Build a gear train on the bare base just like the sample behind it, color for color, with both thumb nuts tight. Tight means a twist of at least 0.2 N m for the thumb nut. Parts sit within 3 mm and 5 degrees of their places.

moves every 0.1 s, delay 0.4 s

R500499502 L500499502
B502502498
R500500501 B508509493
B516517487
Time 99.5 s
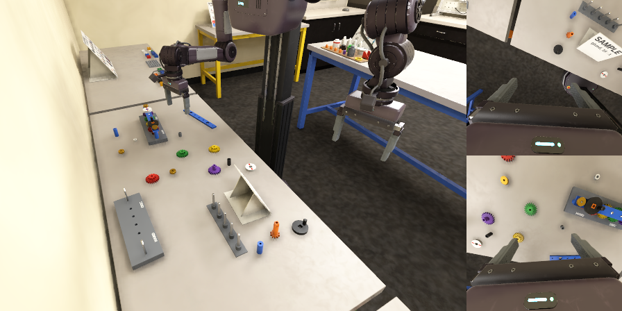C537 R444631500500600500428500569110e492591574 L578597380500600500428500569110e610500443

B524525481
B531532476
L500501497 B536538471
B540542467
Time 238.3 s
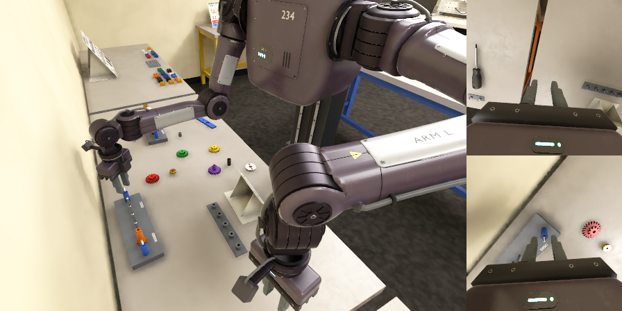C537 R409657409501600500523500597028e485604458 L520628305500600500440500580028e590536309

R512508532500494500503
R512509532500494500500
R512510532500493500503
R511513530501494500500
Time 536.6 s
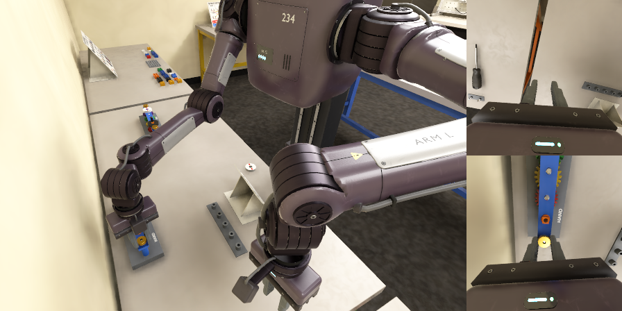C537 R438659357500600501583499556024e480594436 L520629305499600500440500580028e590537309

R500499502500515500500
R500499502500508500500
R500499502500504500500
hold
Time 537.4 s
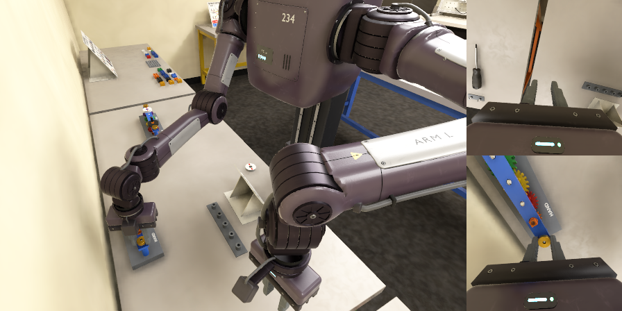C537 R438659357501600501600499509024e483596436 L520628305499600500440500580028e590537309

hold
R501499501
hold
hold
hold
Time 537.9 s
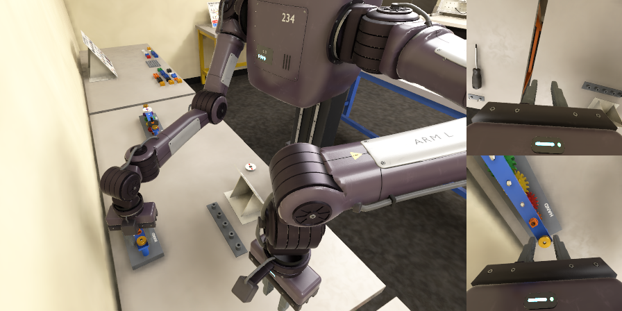C537 R438659357501600501600499509038e483596436 L520628305500600500440500580028e590537309

hold
hold
hold
hold
hold
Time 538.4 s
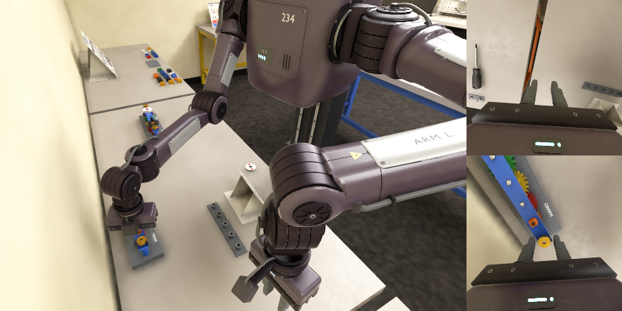C537 R438659357501600501600499509038e483595435 L520628305499600500440500580028e590537309

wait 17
R500499502500493500500
R500499502500481500500
R500499502500473500500
R500499501500470500500
R501499501500470500500
R501499502500470500500
R500499502500470500500
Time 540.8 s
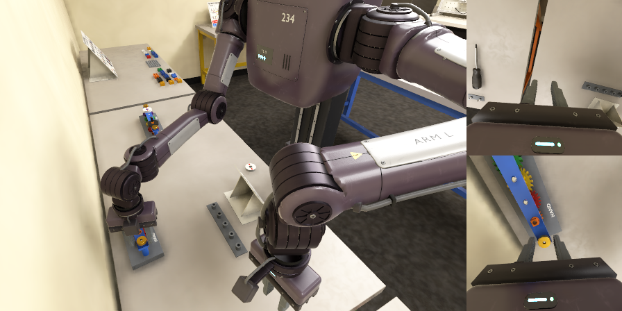C537 R438659357500600501596499528038e482595436 L520628305499600500440500580028e590537309

R500499502500471499500
R500499502500471499500
R500500502499470500500
R500499501499470500500
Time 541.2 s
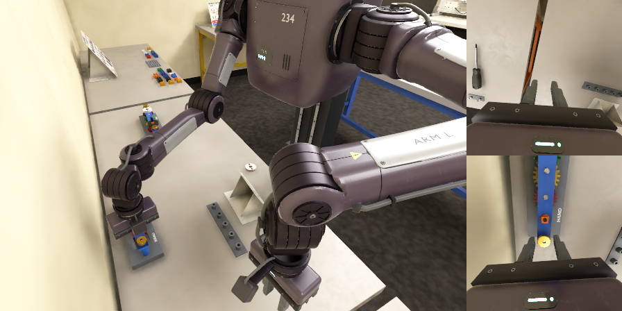C537 R439659357500600501576499565038e481595436 L520628305499600500440500580028e590537309

R500498501500471500500
R500499502500471500500
R501500502500471500500
R501499502500471500500
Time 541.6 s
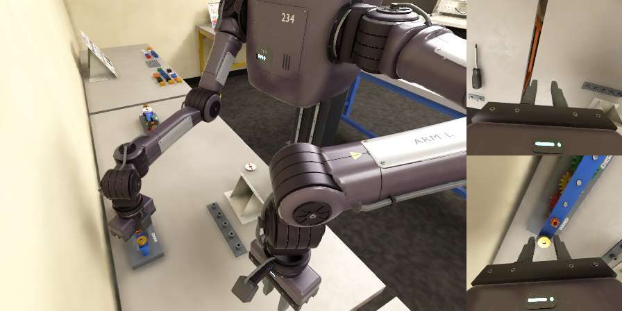C537 R438660357499600501534500594038e478593435 L520628305499600500440500580028e590537309

R501499502500470500500
R500499501500470500500
R500498501500471500500
R500499502500471499500
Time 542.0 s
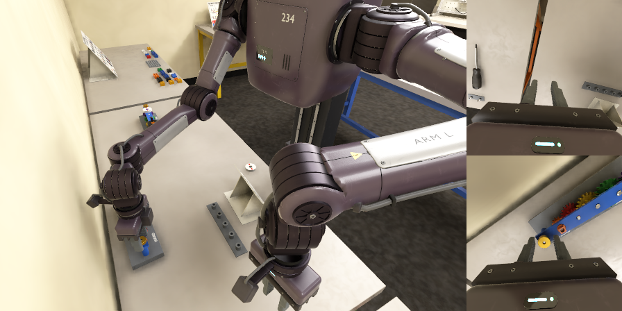C537 R438659357499600500488499599038e474591434 L520628305499600500440500580028e590537309

R501499502500471499500
R501499502500471500500
R501499502500470500500
R500498502500471500500
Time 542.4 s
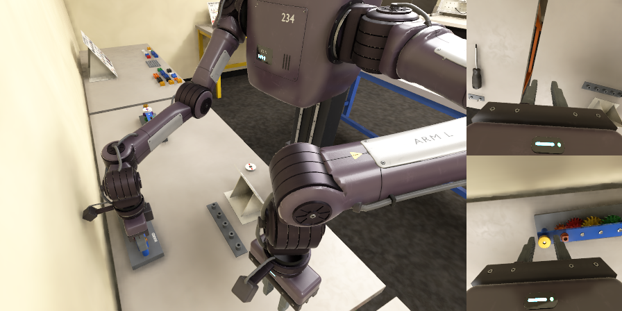C537 R438659357499600500445499583038e471587433 L520628305499600500440500580028e590537309

R500498502500471500500
R501499502500470500500
R501499502500471500500
R501498502500471500500
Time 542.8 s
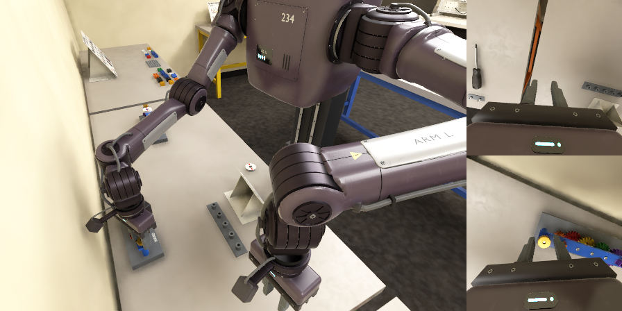C537 R438660357499600500416499554038e468585432 L520628305499600500440500580028e590537309

R501499502500477500500
hold
R501499502500498500500
hold
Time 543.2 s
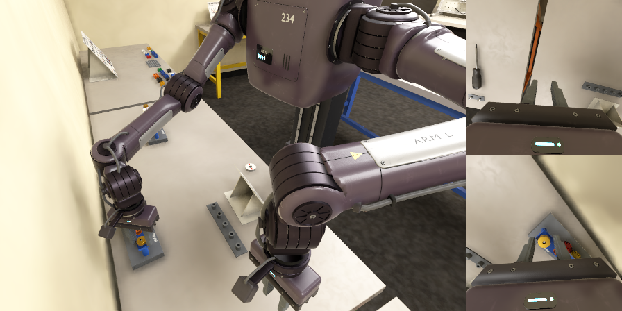C537 R438659357499600499400499506038e464581431 L520628305499600500440500580028e590537309

hold
hold
hold
hold
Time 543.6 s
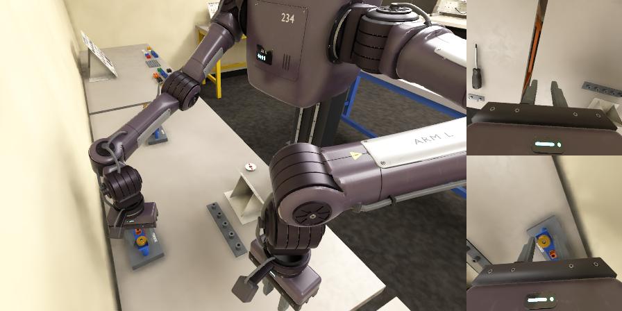C537 R438659357499600499400499490038e464580431 L520628305499600500440500580028e590537309

R500499501499500500496
hold
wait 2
R501499502500500500496
hold
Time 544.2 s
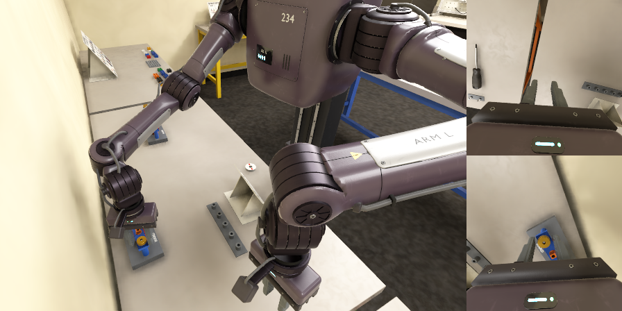C537 R438659357499600499400499490038e464580431 L520628305499600500440500580028e590537309

R501498502500500500496
hold
R501499502500500500496
hold
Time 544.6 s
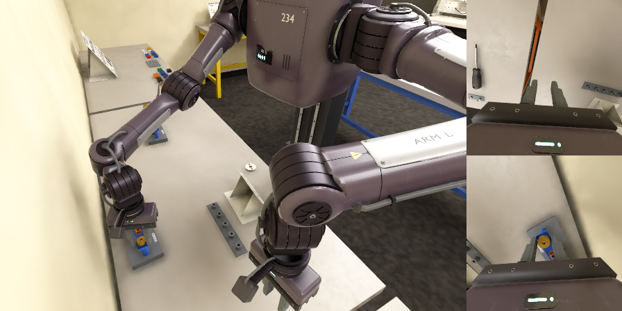C537 R438660357499600499400499490030e464580431 L520628305499600500440500580028e590537309

R500499502500500500496
hold
R500499502500501500496
hold
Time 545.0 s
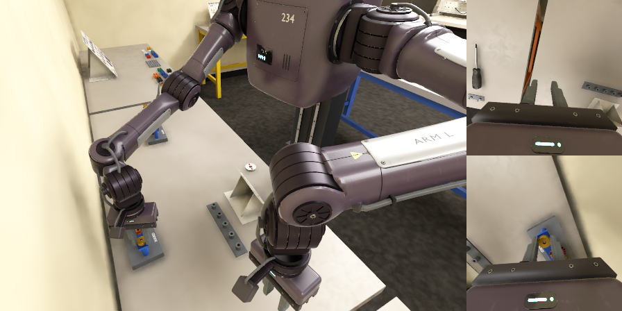C537 R438659357499600499400499490024e464580431 L520628305499600500440500580028e590537309

R500499502500500500500
hold
R501499502
hold
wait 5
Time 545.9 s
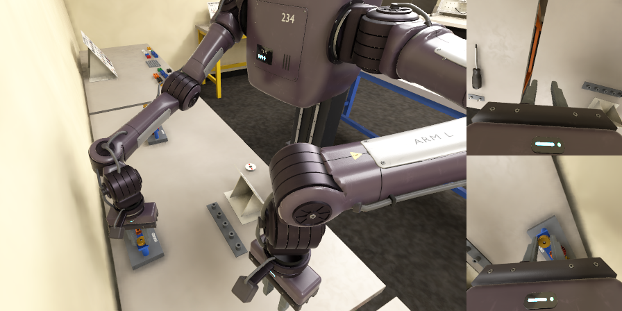C537 R438659357499600499400499491024e464580431 L520628305499600500440500580028e590537309

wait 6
R501499502500509500500
R500499502500525500500
R500499502500535500500
R500499502500538500500
R500499502499538500500
R501499502499539500500
R501499502500539500500
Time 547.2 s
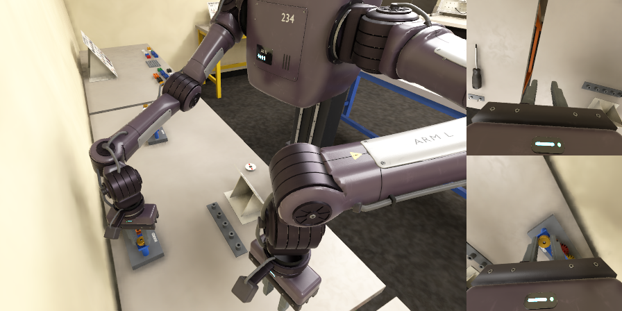C537 R438659357499600500401499516024e466582431 L520628305499600500440500580028e590537309

R501499502500538500500
R500499502500538500500
R500499502500538500500
R500499502500538500500
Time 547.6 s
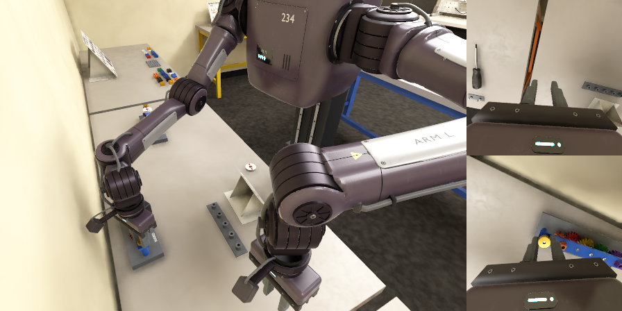C537 R438659357499600500428499569024e470587433 L520628305500600500440500580028e590537309

R500499502500538500500
R500499502500538500500
R500499502500538500500
R500499502500538500500
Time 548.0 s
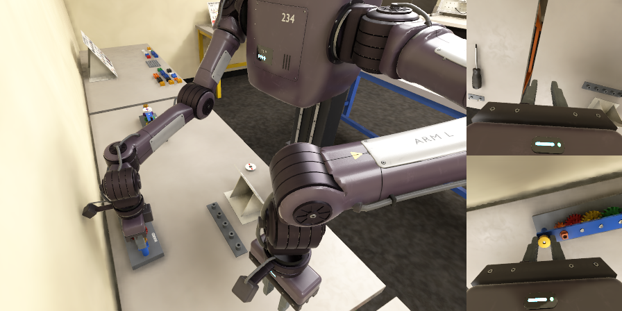C537 R438659357499600501479499598024e475591434 L520628305499600500440500580028e590537309

R500499502499538500500
R501499502499538500500
R501499502500534500500
R500499502500519500500
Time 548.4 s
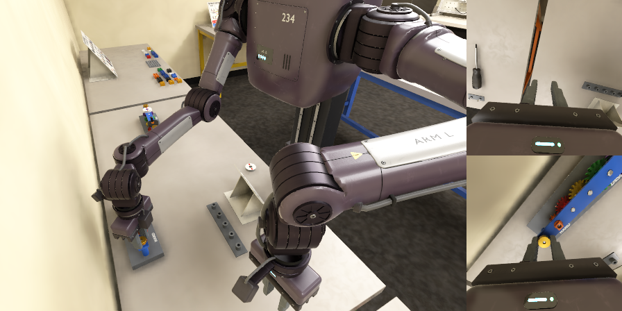C537 R438659357500600501538499592024e480594435 L520628305499600500440500580028e590537309

R500499502500515500500
R500499502500525500500
R501499502500534500500
R501499502500534500500
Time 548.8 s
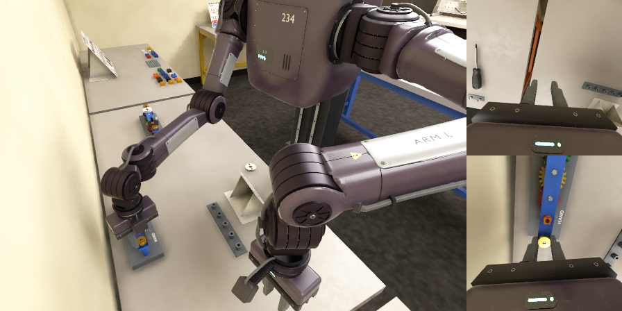C537 R438659357500600501580499560024e483595436 L520628305500600500440500580028e590537309

R501499502500520500500
R501499502500508500500
R501499502500504500500
hold
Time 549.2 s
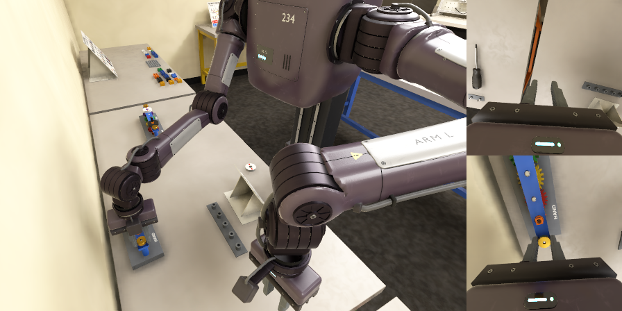C537 R438659357501600501597499523024e485596435 L520629305499600500440500580028e590537309

hold
R501499502500500500515
R501499502500500500513
hold
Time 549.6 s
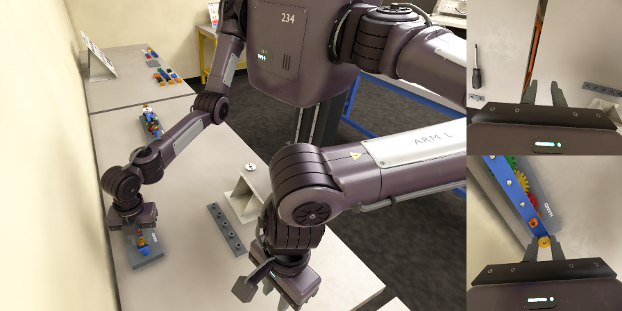C537 R438659357501600501600499509024e485596435 L520628305500600500440500580028e590537309

hold
hold
hold
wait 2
R500499501
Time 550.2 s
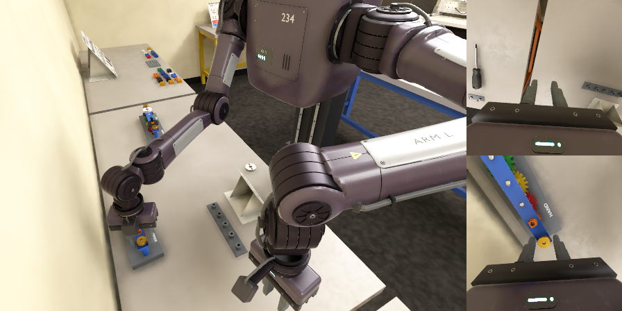C537 R439659357501600501600499509037e485596435 L520628305499600500440500580028e590537309

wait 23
Re493497500
hold
Re490496499
hold
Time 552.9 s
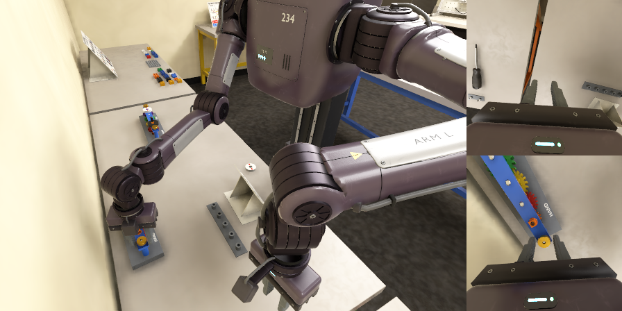C537 R439659357501600501600499509037e485596435 L520628305499600500440500580028e590537309

Re489493496
hold
Re492494496
hold
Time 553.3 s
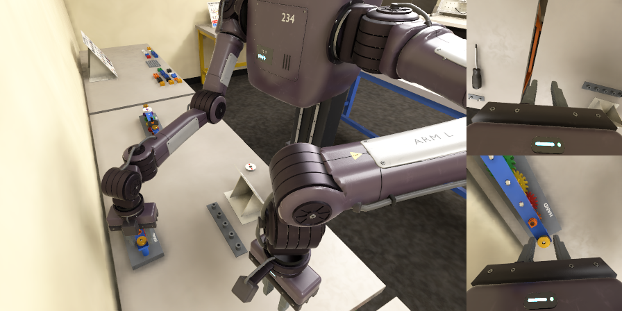C537 R438659357500600501600499509037e482595436 L520629305500600500440500580028e590537309

hold
hold
R501499502500499500500
R501499502500488500500
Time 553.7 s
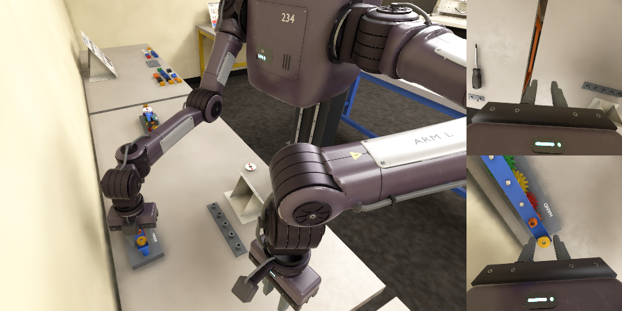C537 R438659357500600501600499509037e480594435 L520628305499600500440500580028e590537309

R501499501500476500500
R500499501500471500500
R499499502500470500500
R500499502500470500500
R500499502500471500500
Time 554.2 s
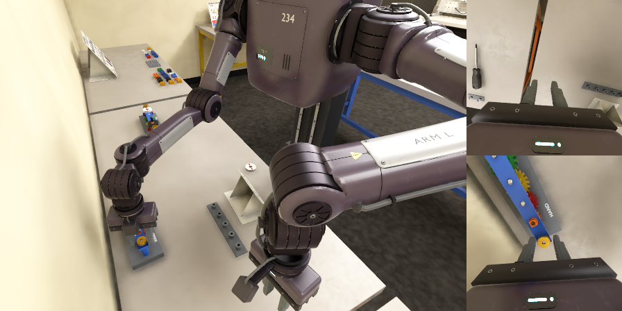C537 R439659357501600501598499522037e478593435 L520628305499600500440500580028e590537309

R500499502500471500500
R500499502500470499500
R500498501500470499500
R501499501500471500500
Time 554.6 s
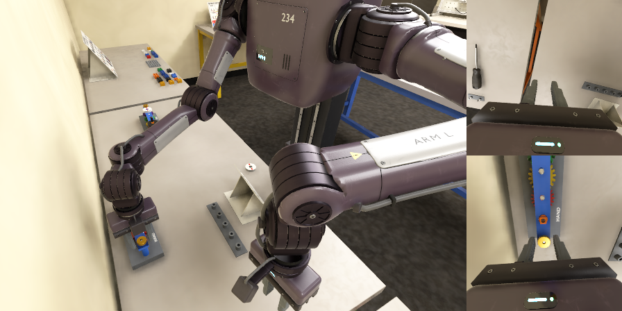C537 R438659357500600501577499563037e475591434 L520628305499600500440500580028e590537309

R501499501499471500500
R501499502500471500500
R500498502500471500500
R500499503500470499500
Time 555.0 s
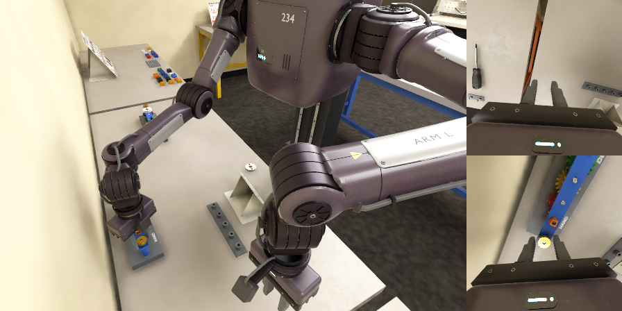C537 R438659357499600501541499591037e472588433 L520628305499600500440500580028e590537309

R500499502500470500500
R501499502500471500500
R501498502500471500500
R501499502500471500500
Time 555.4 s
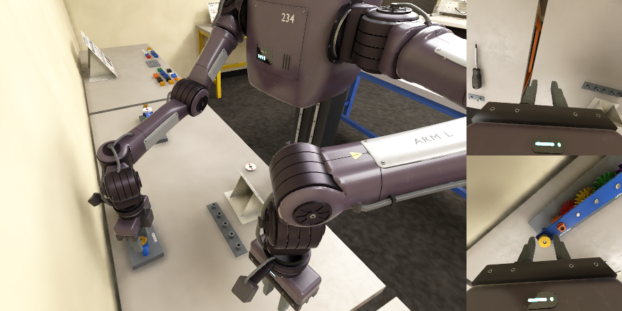C537 R438660357499600501496499600037e468585432 L520628305499600500440500580028e590537309

R500498502500471500500
R500498502500470500500
R500499502500470500500
R501499501500471499500
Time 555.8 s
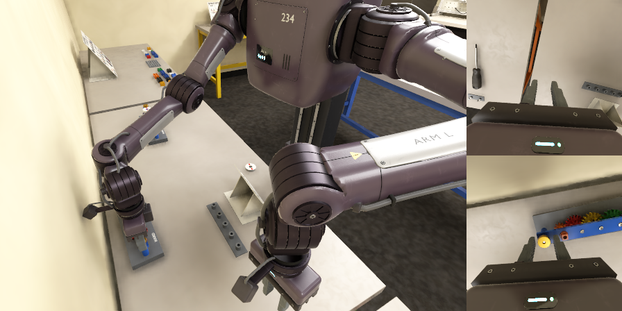C537 R438660357499600500451499587037e465582431 L520628305499600500440500580028e590537309

R501499501500471499500
R501498502500471500500
R501499502499470500500
R501499502499470500500
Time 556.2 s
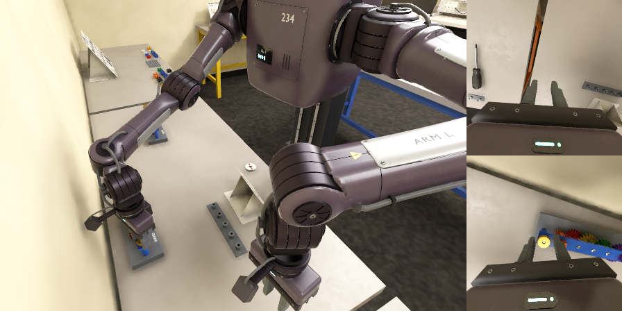C537 R438660357499600500417499556037e463579430 L520628305499600500440500580028e590537309

R501499503500472500500
R501498502500482500500
hold
hold
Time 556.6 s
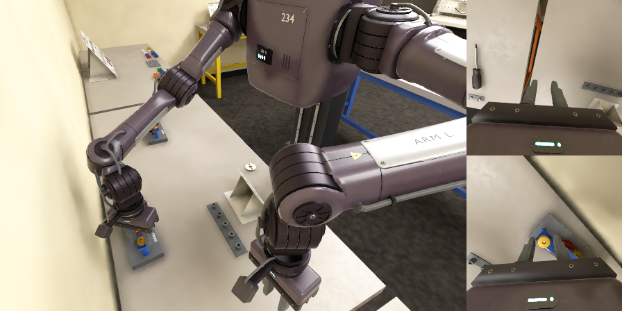C537 R438660357499600499401499513037e461577430 L520628305499600500440500580028e590537309

hold
hold
hold
hold
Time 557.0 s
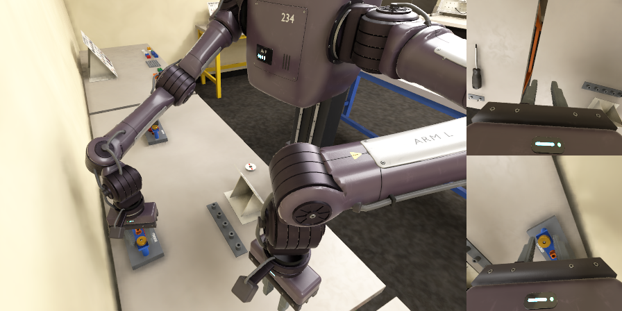C537 R438659357499600499400499491037e461576429 L520628305499600500440500580028e590537309

R501499502500500500496
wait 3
R500499502500500500496
hold
R501499502500500500496
hold
